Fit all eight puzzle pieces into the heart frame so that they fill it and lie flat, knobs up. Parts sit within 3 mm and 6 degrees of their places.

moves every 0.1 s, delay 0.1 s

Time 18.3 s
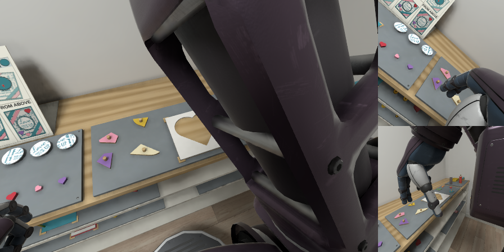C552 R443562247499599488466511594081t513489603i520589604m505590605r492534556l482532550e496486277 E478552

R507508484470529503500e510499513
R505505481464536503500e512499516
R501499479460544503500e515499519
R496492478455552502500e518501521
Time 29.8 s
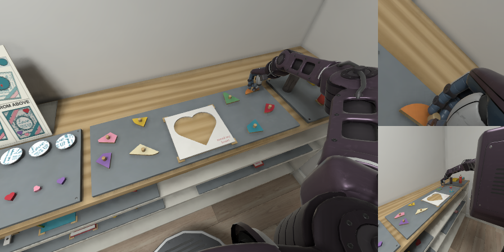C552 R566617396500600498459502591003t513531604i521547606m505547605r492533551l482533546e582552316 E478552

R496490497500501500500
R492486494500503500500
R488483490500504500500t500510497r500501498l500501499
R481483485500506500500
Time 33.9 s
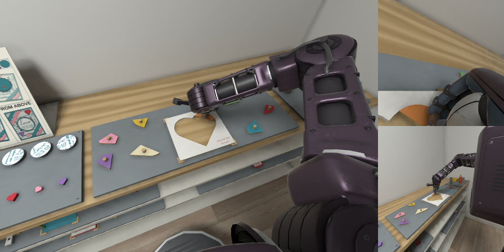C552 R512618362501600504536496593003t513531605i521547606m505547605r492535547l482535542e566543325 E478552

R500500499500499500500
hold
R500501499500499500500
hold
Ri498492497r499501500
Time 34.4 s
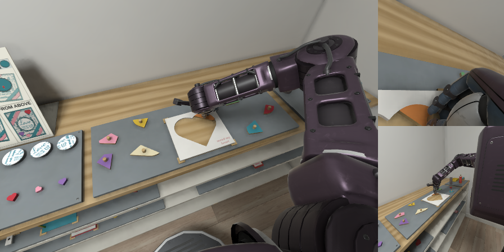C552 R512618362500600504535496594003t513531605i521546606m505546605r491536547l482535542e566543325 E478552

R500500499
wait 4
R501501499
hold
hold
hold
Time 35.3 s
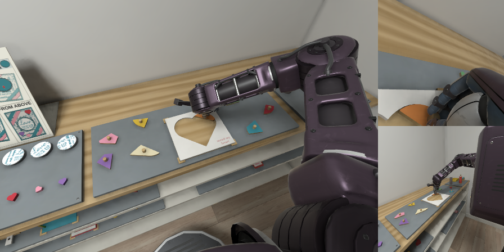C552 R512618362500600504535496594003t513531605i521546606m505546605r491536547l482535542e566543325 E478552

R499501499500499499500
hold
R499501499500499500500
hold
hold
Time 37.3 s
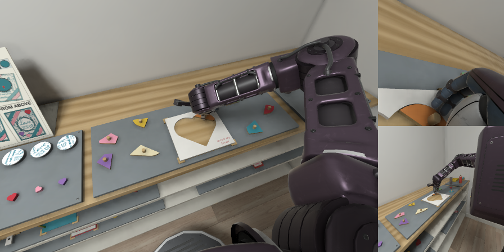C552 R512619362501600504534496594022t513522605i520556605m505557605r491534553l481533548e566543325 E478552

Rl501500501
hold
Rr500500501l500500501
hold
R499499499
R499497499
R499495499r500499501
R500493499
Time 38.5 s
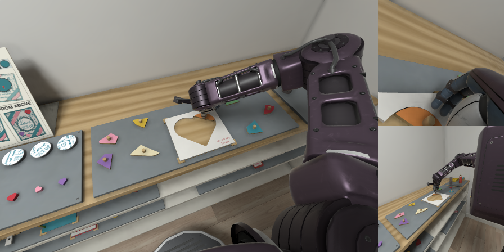C552 R512615362500600504533496594022t513522605i520556605m505556605r491533556l482533550e568541324 E478552

R509491507500490500500
R511492510499487500500
R513494512499485500500
R514495513499484500500
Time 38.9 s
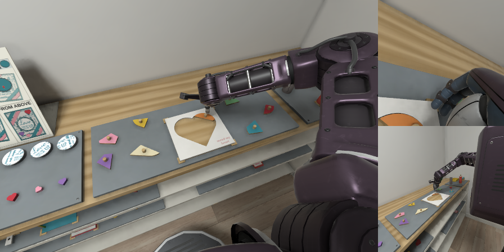C552 R516612365500600503519497598022t513522605i520556605m505556605r491533556l482533550e576540320 E478552

R515496512500483500500e524506485
R515497512500483500500
R516498513499483500500e521511486
R516499514499483500500
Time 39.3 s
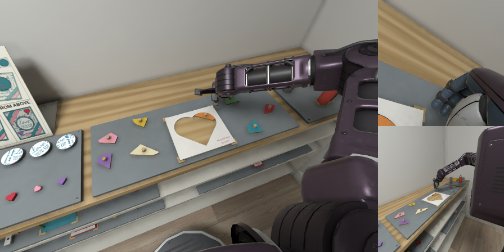C552 R522609369500600502496498600022t513522605i520556605m505556605r491533556l482533550e584541315 E478552

R517500513499483500500
R516501513499483500500
R516500514499483500500
R515502515499482500500e505505496
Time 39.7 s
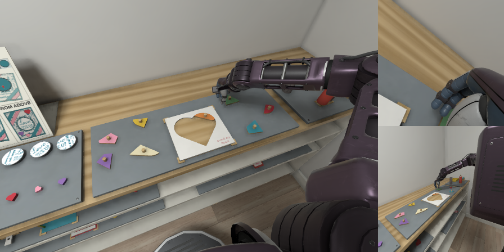C552 R529610373499600500476500597022t513522605i520556605m505556605r491533556l482533550e588543312 E478552

R515502514500482500500
R515503513500483499500
R514503513500484499500
R511504511500486499500
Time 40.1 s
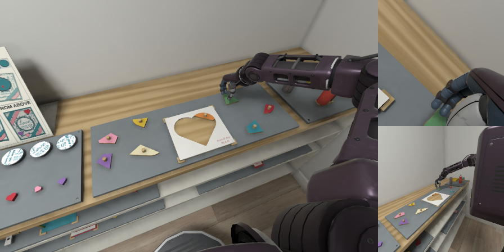C552 R536611378500600498453501588022t513522605i520556605m505556605r491533556l482533550e589544311 E478552

R510505509500488500500
R507506506500491500500
R504507504500494500500
R501507501
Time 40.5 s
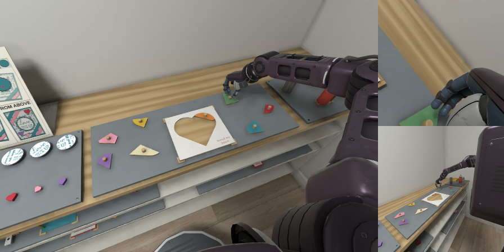C552 R541613381500600498439502580022t513522605i520556605m505556605r491533556l482533550e587546313 E478552

R500507499
R499505498
R499504499
R499503499
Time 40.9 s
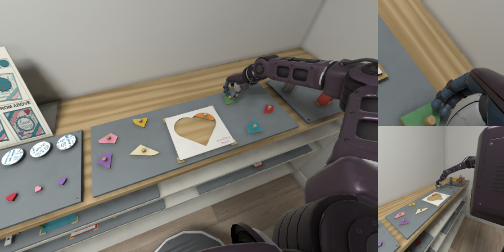C552 R541616382500600498438502578022t513522605i520556605m505556605r491533556l482533550e586548314 E478552

R500503499
R500502499
R499501499
hold
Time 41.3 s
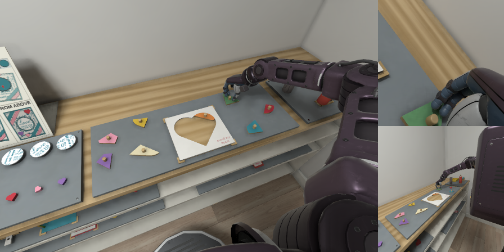C552 R542618382500600498437502578022t513522605i520556605m505556605r491533556l482533550e586549314 E478552

R499500499
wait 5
R499498499
hold
hold
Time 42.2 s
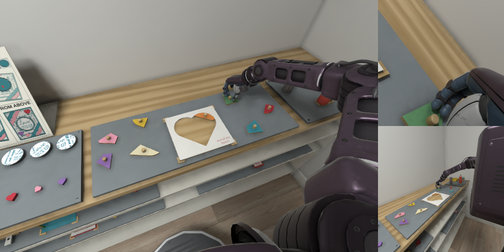C552 R541618382500600498438502578022t513522605i520556605m505556605r491533556l482533550e586549314 E478552

hold
R499500498
R500501498
R500501498
R500501499
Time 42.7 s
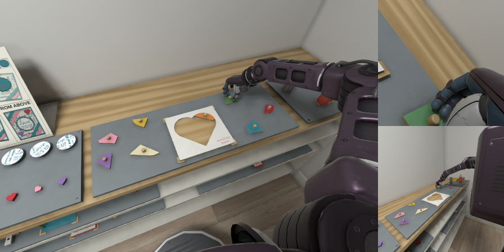C552 R542618382500600498438502578022t513522605i520556605m505556605r491533556l482533550e586549314 E478552

R499501499
hold
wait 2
Rt499506500i500495500m500495500
hold
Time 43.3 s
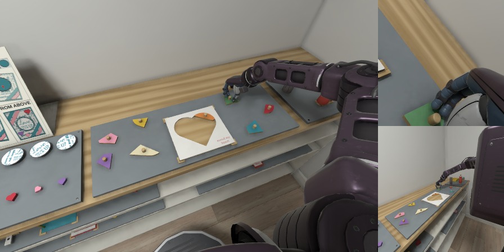C552 R542619382500600498438502578022t513522605i520556605m505556605r491533556l482533550e586549314 E478552

Rt500506500i500495500m500495500
Rt500506500i500494500m501495500
Rt500506500i500495500m501495500
Rt500506500i500494500m500495500
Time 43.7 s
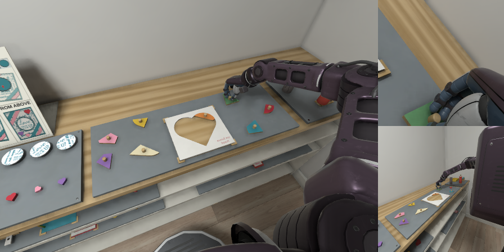C552 R542619382500600498438502578009t513529605i520550606m505550605r491533556l482533550e586549314 E478552

Rt500503499m500499499
Rt501507497i499497498m499497498r500500499l501500500
Rt501512496i498496498m500495497r500500498l501500498
Rr500500497
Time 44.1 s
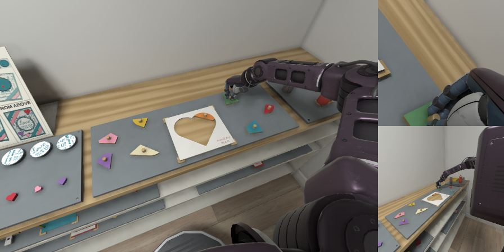C552 R542619382500600498438502578005t512530605i521547606m505549606r491533556l482533550e586549314 E478552

Rt501508497i499497499m500496498
Ri499496498r500500498l500500498
Rr500500498
Rr500500498l500500498
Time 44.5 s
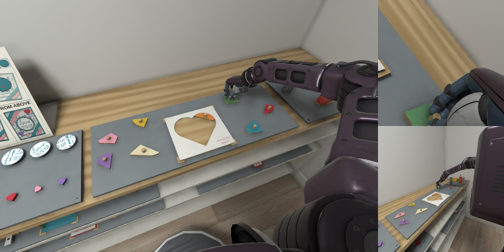C552 R542619382500600498438502578005t513531605i520547605m505549605r491533553l482533547e586549314 E478552

hold
Rt500508498r500501498l500501498
hold
hold
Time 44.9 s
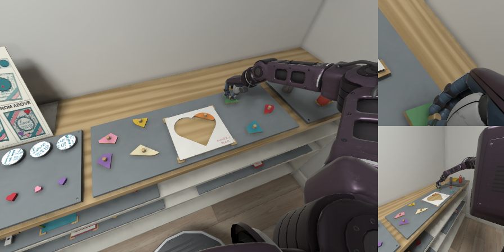C552 R542619382500600498438502578005t513531604i520547605m505549605r491534550l482534545e586549314 E478552

R499498499
R499496499r500501499
R500494499
R500493498500499499500
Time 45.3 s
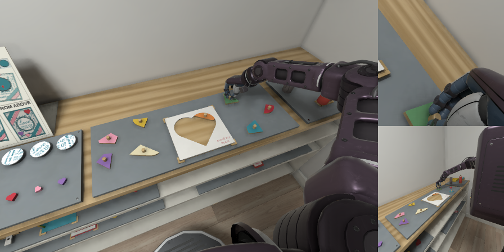C552 R541618382500600498438502578005t513531605i520547605m505549605r492534549l482534544e586549314 E478552

R498492497
R495491495500498500500
R491490491500496500500
R487490487500494500500
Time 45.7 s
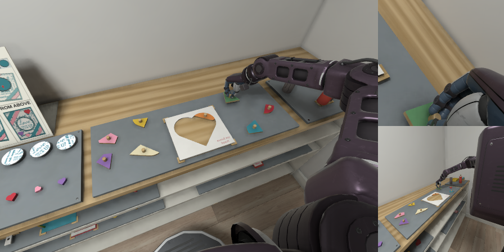C552 R541615381501600498436502577005t513531605i520547605m505549605r492535549l482534544e587548313 E478552

R482491482500492500500
R479492478501490500500
R477493475501489500500
R476494473500488500500
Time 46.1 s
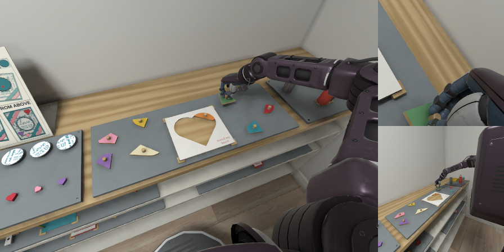C552 R536612375501600499429502570005t513531605i520547605m505549605r492535549l482534544e589546311 E478552

R474496473500488500500
R474497473500488500500t499509497m500495498r500501499l500500499
R474498473500489500500t499508497i500497499m500496498
R476499474500489500500t499509497
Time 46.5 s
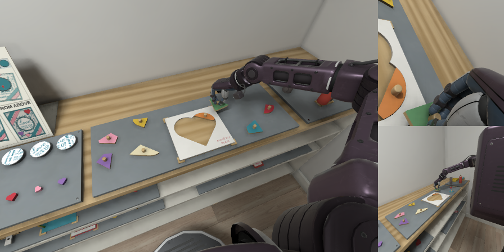C552 R527611364502600500418502558005t513531605i520547605m505549605r492535549l482534544e590546310 E478552

R477500474500488501500t500508497
R478502475500488501500t500508498
R480503478500490500500
R483504483500493500500
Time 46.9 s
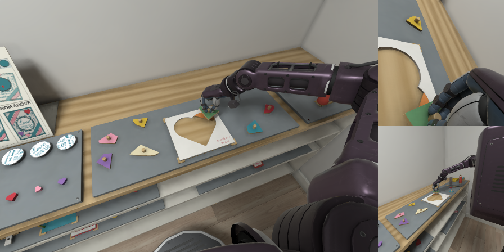C552 R519611354501600500410501544004t512531604i521547605m506549605r492536548l482534543e590546311 E478552

R487505488500495500500
R491506492500496500500i499496499m499495498
R495506496t501509497
R498506498
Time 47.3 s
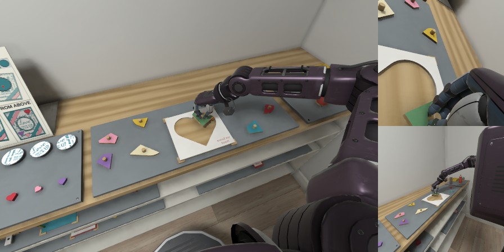C552 R514613349501600501407501536004t512531605i521547605m505549605r492536548l482534543e588547312 E478552

R500505499m500494498r500500499l500501500
R500504499
hold
R499501499t500509497
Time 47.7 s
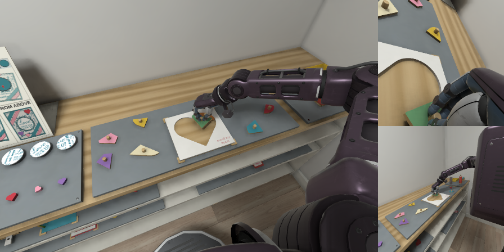C552 R514615349502600500407501536004t512532605i521547605m505549605r492536547l481535543e588548312 E478552

R499501499
Rt500510496i498495498
hold
R499500499
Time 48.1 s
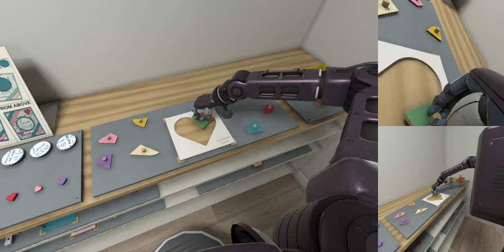C552 R514616349501600500407501536004t512532605i520547605m505549605r492536547l481535543e588548312 E478552

Rm500494497
hold
hold
R500500499501501501500
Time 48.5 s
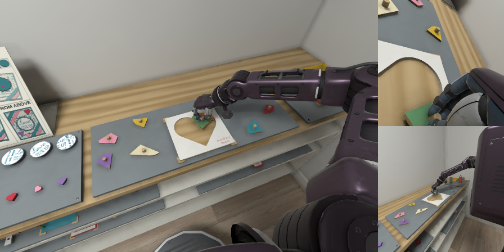C552 R514616349501600500407501536004t512531604i520547605m505549605r492536547l481535543e588548313 E478552

R500499500501502501500
R501500500501503502500
R501500500501504502500
R501500499501504502500
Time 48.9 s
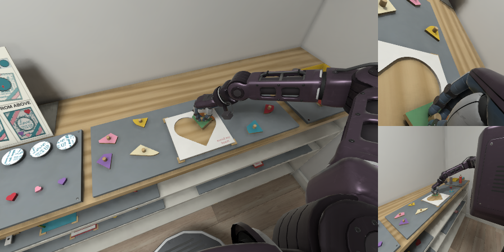C552 R514616349500600501408499538004t512531604i520547605m505549605r492536547l481535543e588548312 E478552

R500500499501503501500
R499501499
R499502499
R499503499
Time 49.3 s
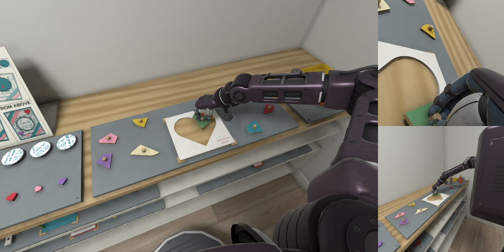C552 R514616349498600503409497542004t512531604i520547605m505549605r492536547l481535543e589549311 E478552

hold
R499502499
hold
hold
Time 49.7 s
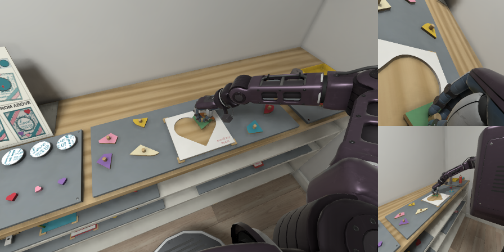C552 R514617349498600503409497542004t512531604i520547605m505549605r492536547l481535543e589549311 E478552

hold
R500500499
Rt502511497
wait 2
R499500500t501509497i499496499
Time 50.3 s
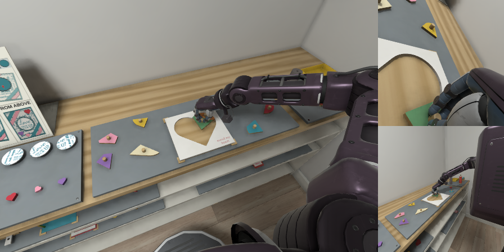C552 R514618349498600503409497542004t512531605i520547605m505549605r492536547l481535543e589549311 E478552

Rt500507497i499497499m500495498
R498500500
R499501500r500500501
Rl501499500
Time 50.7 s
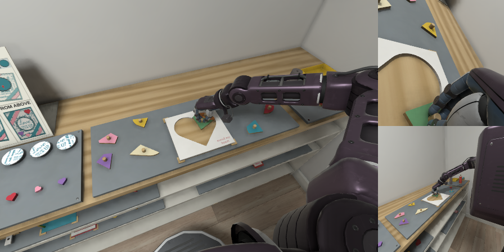C552 R514618349498600503409497542004t512531604i520547605m505549605r492536547l481535543e589549311 E478552

hold
R499500499
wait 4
R499501499
hold
hold
R499500500500499500500t500510498i500496499
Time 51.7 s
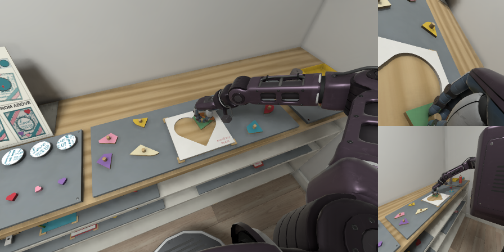C552 R514618350498600503409497542004t512531604i520547605m505548605r492536548l482534543e588550312 E478552

R499500500500498500500t501511497m500495498r500500499l500501500
R499500500500497500500
R499501499500497500500i499496498m500494497
hold
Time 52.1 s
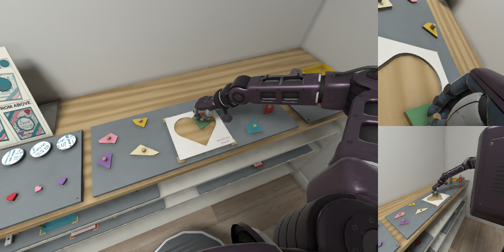C552 R514618350498600502408497540004t513531605i521547605m505548605r492536548l482535543e588550312 E478552

R499501499500498500500r500501499
hold
R499501499500499500500
hold
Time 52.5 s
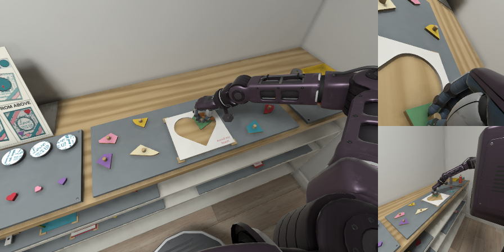C552 R514618350498600502407497537004t513531605i520547605m506548605r492536547l482535543e588550312 E478552

hold
R499500499500499500500
R500500499500498500500
R500500499500498500500
hold
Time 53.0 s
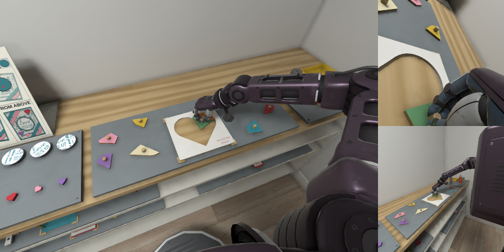C552 R514618350497600502407497536004t513531605i521547605m506548605r492537547l482535543e588550312 E478552

R500500499500499500500
hold
R500500499500499499500
hold
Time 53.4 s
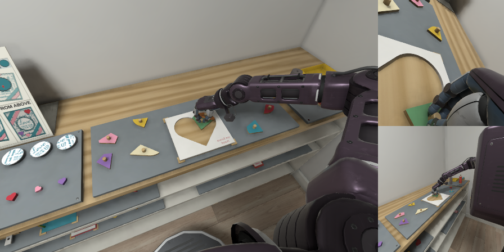C552 R514618350497600502406497534004t513531605i521547605m506549605r492537547l482535543e588550312 E478552

hold
R499500500500499500500
Rt499510497
R499500500500498500500
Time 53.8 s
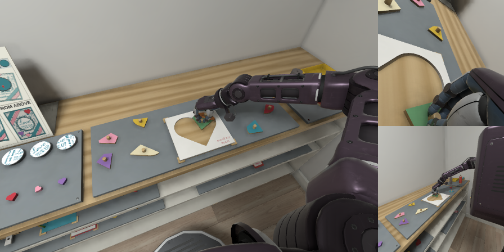C552 R515618350498600502406498533004t513531605i521547605m506548605r492537547l482535543e588550312 E478552

Rt498507497i499497499m499495498
Rr500499501
hold
Rt499507498
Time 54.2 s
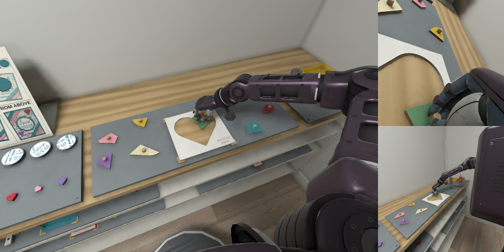C552 R515618350498600502405498532004t512531604i520547605m505548605r492536547l482535543e588550312 E478552

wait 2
R500499499t500504499i499498500m500498499
Rt500500499i501500500m500499500
Rt500498500i500502500m500502500
R499499499t500496500i500504500m500504500
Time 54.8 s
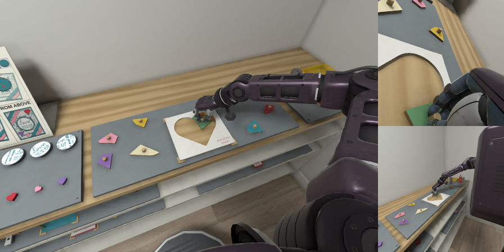C552 R515618350498600502405498532005t513530604i520547605m505549605r492536548l482535543e588550312 E478552

Rt500495500i500506500m500506500r500500502l500500501
Rt500495500i500505500l501498503
Rt500497500r500499505l500499503
R499498500t500495500i499505500m501504500r500499503l501498503
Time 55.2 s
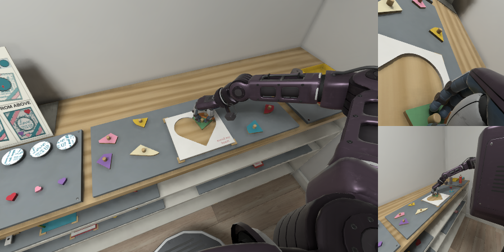C552 R515618350498600502405498532015t512526604i521553605m505554605r492535549l482535544e588550312 E478552

R499496500r500500503l500498503
R499494500r500500502
R500492499m500501500l500500501
R501491499500501500500r500500502l500500501
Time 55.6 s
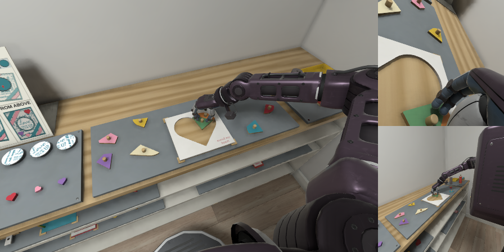C552 R515617350498600502405497532024t512521604i520557605m506558605r492535553l482532548e588549312 E478552

R502491498500503500500r500500501
R505492500500506500500l500500501
R508493502500510500500r500499501
R513494503500513500500
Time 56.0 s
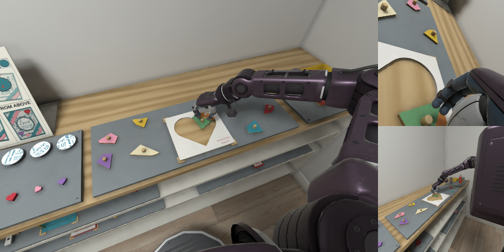C552 R516613350498600502407497537024t512521604i520558605m505558605r492535555l482532549e591548310 E478552

R516495503500516500500
R519495504500519500500
R519496504500520499500l500500501
R519496504500520499500
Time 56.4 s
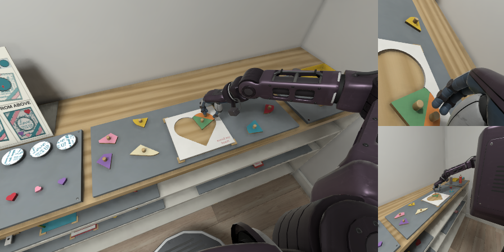C552 R521611352498600502416497555025t512521604i520558605m505558605r492534556l482532549e594548306 E478552

R519497504500520500500
R519497504500520500500
R520498504499521500500
R519498504499521500500
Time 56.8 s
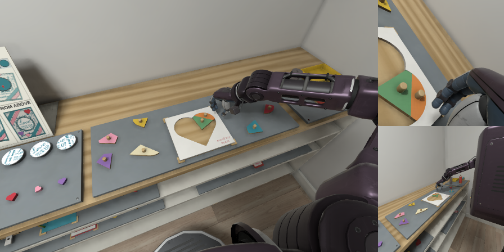C552 R528610355499600502437498578025t512521604i520558605m505558605r492534556l482532550e598548302 E478552

R519498504499520499500
R519498505500520499500
R519498504500520500500
R520499504500520500500
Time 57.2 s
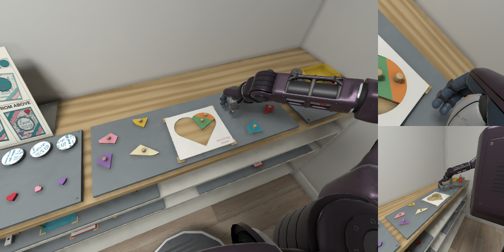C552 R535609358500600501461499592025t512521604i520558605m505558605r492534556l482532550e600549299 E478552

R519500504499520500500
R519500505499521499500
R519500506500520499500
R519499505500520500500e500497502
